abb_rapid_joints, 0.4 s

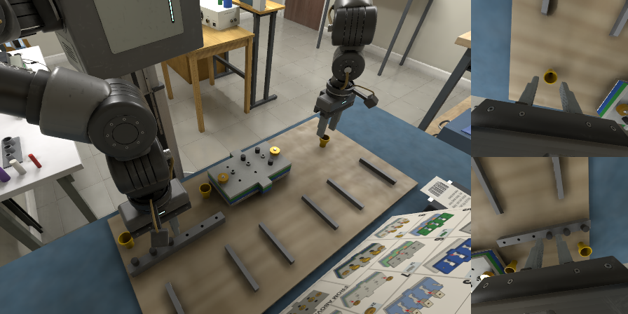R joints 105 28 -126 104 -59 6 -8, 515 -241 77, 0 0 -100, -15 -99 0, 25. L joints 103 32 -126 94 -61 9 -36, 549 291 72, 0 0 -100, -13 -99 0, 42. Torso joints 781. Camera 799 -312 554, -52 48 -71, 68 73 -1
T_ROB_R: MoveAbsJ [104.7,28.3,-125.7,104.0,-59.3,6.0,-8.3], vmax, fine, tool0;
T_ROB_R: g_MoveTo 25.2;
T_ROB_L: MoveAbsJ [103.0,31.9,-125.5,94.5,-61.1,8.9,-36.0], vmax, fine, tool0;
T_ROB_L: g_MoveTo 42.3;
Set_torso [781.3];

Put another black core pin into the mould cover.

T_ROB_R: MoveAbsJ [102.9,27.3,-127.5,102.9,-56.9,4.6,-8.4], vmax, fine, tool0;
T_ROB_L: MoveAbsJ [103.0,32.0,-125.5,94.6,-61.1,8.9,-36.0], vmax, fine, tool0;
